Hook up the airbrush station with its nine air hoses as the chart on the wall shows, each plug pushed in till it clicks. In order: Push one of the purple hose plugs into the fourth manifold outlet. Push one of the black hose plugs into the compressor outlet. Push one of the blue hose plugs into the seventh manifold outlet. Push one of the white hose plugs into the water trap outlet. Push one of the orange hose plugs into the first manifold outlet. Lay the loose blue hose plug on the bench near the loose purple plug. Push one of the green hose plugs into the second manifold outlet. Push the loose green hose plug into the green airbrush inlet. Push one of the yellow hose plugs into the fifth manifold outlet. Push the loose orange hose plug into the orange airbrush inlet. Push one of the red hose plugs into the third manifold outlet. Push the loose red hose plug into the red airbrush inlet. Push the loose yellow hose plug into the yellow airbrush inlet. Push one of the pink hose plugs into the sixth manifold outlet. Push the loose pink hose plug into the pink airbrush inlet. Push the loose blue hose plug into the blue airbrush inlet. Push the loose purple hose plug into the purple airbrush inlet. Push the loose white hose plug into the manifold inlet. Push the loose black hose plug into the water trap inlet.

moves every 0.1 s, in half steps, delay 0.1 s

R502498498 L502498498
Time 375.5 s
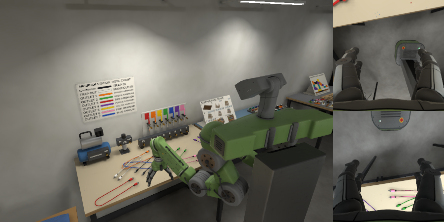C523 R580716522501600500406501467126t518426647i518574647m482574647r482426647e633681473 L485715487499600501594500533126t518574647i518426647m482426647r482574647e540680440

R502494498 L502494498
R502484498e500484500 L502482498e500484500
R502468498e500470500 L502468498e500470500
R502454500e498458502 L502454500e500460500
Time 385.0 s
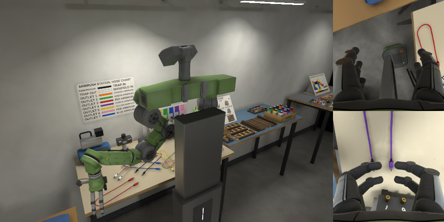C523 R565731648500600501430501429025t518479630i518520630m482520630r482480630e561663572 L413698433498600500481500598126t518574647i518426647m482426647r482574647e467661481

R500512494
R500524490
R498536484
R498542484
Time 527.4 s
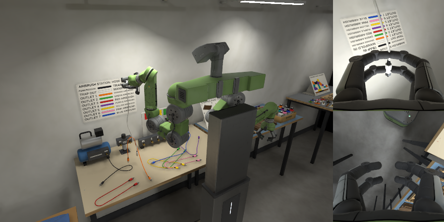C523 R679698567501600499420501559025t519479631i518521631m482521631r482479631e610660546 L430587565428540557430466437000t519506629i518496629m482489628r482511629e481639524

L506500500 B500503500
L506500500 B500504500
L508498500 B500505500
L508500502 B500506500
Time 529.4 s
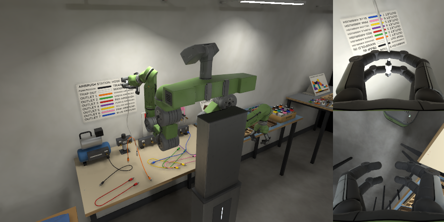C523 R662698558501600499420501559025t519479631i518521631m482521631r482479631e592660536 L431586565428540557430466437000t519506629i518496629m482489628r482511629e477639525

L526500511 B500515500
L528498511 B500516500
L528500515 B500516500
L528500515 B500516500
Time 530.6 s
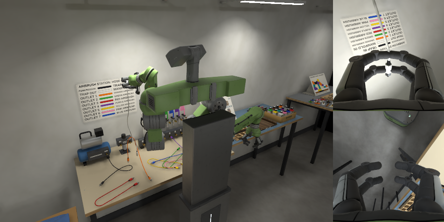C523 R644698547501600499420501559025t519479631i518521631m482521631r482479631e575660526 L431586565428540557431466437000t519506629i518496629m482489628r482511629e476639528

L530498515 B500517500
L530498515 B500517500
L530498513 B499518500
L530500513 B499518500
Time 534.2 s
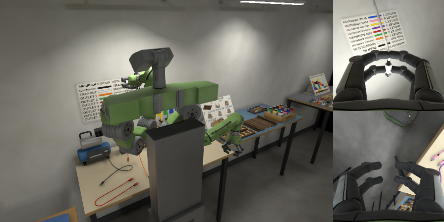C523 R604698525501600499419501559025t519479631i518521631m482521631r482479631e535660503 L431587565428540557431466437000t519506629i518496629m482489628r482511629e468637511

R494508512500490500500
R485518530500476500500
R471530557500456500500
R458536579500440500500
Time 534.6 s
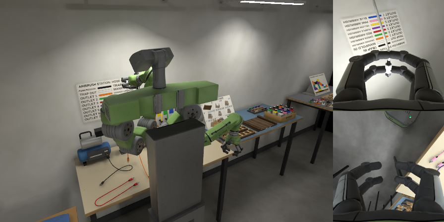C523 R603700528501600499415501552025t519479631i518521631m482521631r482479631e535661503 L431587565428540557431466437000t519506629i518496629m482489628r482511629e468637511

R450534593502432500500
R442530599502428500500
R434526599502426500500
R426522597502426500500
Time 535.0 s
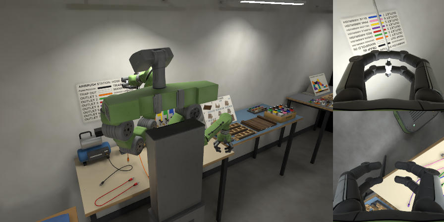C523 R594707548501600499400501506025t519479631i518521631m482521631r482479631e533665505 L431587565428540557430466437000t519506629i518496629m482489628r482511629e468637511

R420516590504426500500
R410512584502426502500
R404510576502426502500
R401508570504426502500
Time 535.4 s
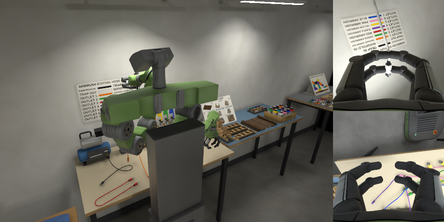C523 R577712568501600499412501452025t519479631i518521631m482521631r482479631e533666508 L431587565428540557431466437000t519506629i518496629m482489628r482511629e468637511

R397508566504426502500
R393508562502424502500
R391508550502424502500
R387508536502426502500
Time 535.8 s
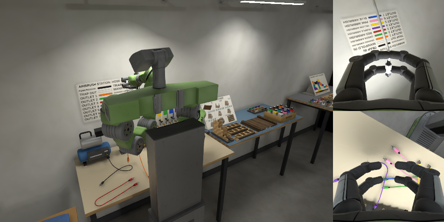C523 R555714584501600500451501413025t519479631i518521631m482521631r482479631e531666512 L431587565428540557431466437000t519506629i518496629m482489628r482511629e468637511

R382508514502426502500e484494498 Le500500502
R376506496502426502500
R372504485502426502500
R374506482502426502500
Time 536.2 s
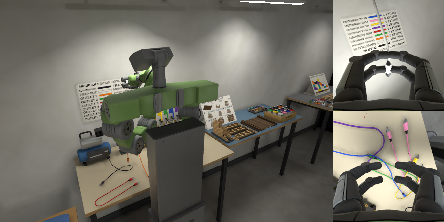C523 R530716589501600500504500400025t519479631i518521631m482521631r482479631e528665513 L431586565428540557431466437000t519506629i518496629m482489628r482511629e468637511

R376506480500426502500
R380508474500426502500
R387510460500426504500
R395510440500426504500
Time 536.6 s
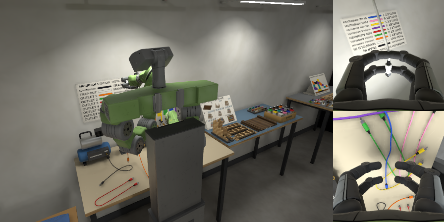C523 R500718584500600501562500421025t519479631i518521631m482521631r482479631e524665511 L431587565428540557431466437000t519506629i518496629m482489628r482511629e468637511

R404510422500424502500
R412510412500424502500
R418512406500426502500
R422514402498426502500
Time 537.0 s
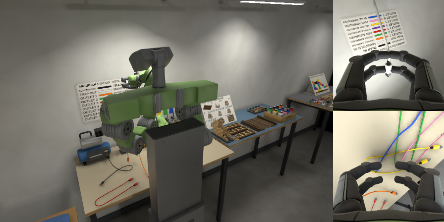C523 R482721571500600501592500460025t519479631i518521631m482521631r482479631e524665506 L431587565428540557431466437000t519506629i518496629m482489628r482511629e468637511

R430518397498426502500
R442522395498426502500
R456528389498426502500
R468534387498428502500
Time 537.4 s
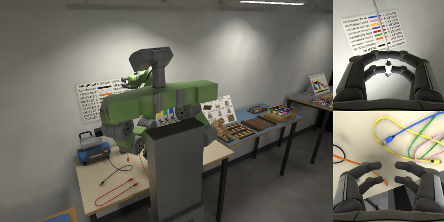C523 R466725549500600500599500514025t519479631i518521631m482521631r482479631e527666502 L431587565428540557431466437000t519506629i518496629m482489628r482511629e468637511

R482542400498438502500
R494546420498452502500
R499538452498470502500
R498526478498486502500
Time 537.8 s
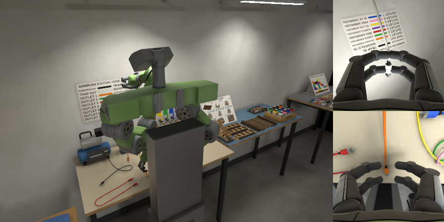C523 R461733529500600500582500557025t519479631i518521631m482521631r482479631e532668499 L431587565428540557431466437000t519506629i518496629m482489628r482511629e468637511

R498514492
hold
hold
hold
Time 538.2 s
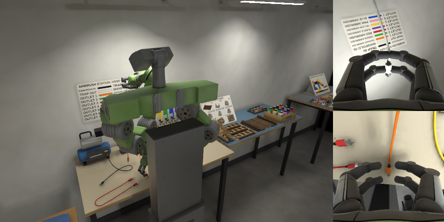C523 R461737526499600499579501562025t519479631i518521631m482521631r482479631e533669499 L431587565428540557430466437000t519506629i518496629m482489628r482511629e468637512

hold
hold
hold
R498500496
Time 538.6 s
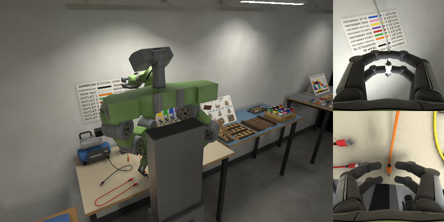C523 R461737526499600499579502562025t519479631i518521631m482521631r482479631e533669499 L431587565428540557430466437000t519506629i518496629m482489628r482511629e468637511

hold
hold
Re496492502 Lt499484488
hold
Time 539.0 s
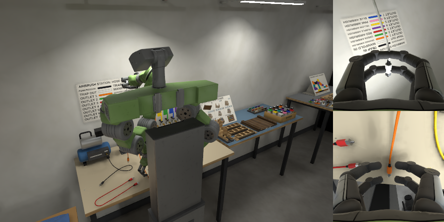C523 R461737526499600499579502562025t519479631i518521631m482521631r482479631e533669499 L431587565428540557430466437000t519506629i518496629m482489628r482511629e468637511

hold
Li500525480
hold
hold
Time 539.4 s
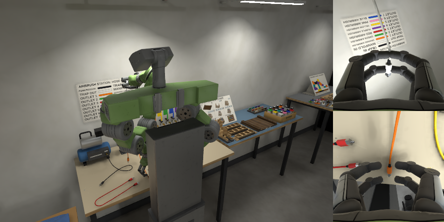C523 R461737526499600499579502562025t519479631i518521631m482521631r482479631e533669499 L431587565428540557430466437000t519507630i518496629m482489628r482511629e468637511

hold
hold
hold
Lr500475483
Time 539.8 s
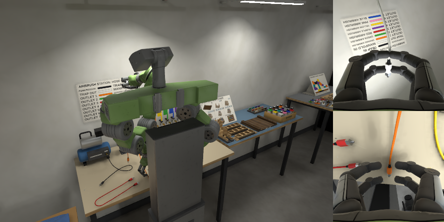C523 R461737526499600499579502562025t519479631i518521631m482521631r482479631e533669499 L431587565428540557431466437000t518508631i518494631m482489628r482511629e468637511

hold
hold
Li500527477m500525483
hold
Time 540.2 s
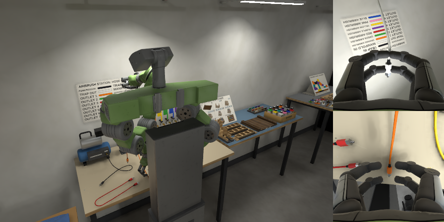C523 R461737526499600499579502562025t519479631i518521631m482521631r482479631e533669499 L431587565428540557430466437000t518508631i518494631m482489629r482511629e468637511

hold
hold
hold
hold
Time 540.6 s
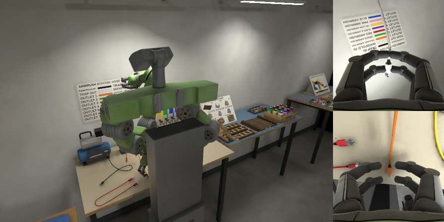C523 R461737526499600499579502562025t519479631i518521631m482521631r482479631e533669499 L431587565428540557430466437000t518508631i518494631m482489629r482511629e468637512

hold
hold
hold
Lt501482485
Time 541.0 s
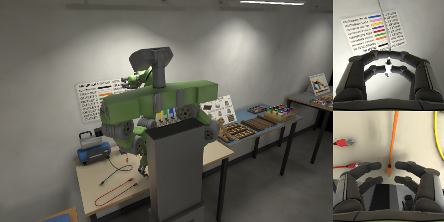C523 R461737526499600499579502562025t519479631i518521631m482521631r482479631e533669499 L431587565428540557430466437000t518508631i518494631m482489629r482511629e468637512

hold
hold
hold
hold
